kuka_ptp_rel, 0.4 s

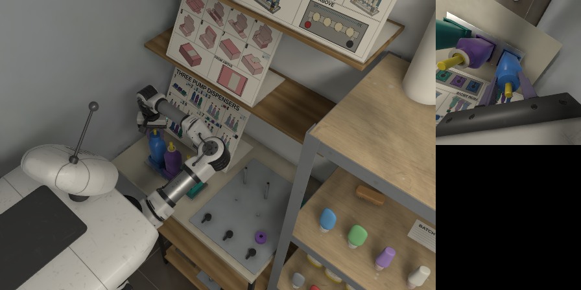R joints 16 109 -88 105 -71 87 49, 616 299 179, 0 1 -100, -64 77 1, 41. Torso joints 590. Base. Camera 6 -603 1423, 46 43 -78, 67 -74 -1

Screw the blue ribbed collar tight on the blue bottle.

PTP_REL {A1 -0.26, A2 -0.78, A3 0.37, A4 0.16, A5 -0.97, A6 0.67, A7 46.23}
GRIP(35.4)
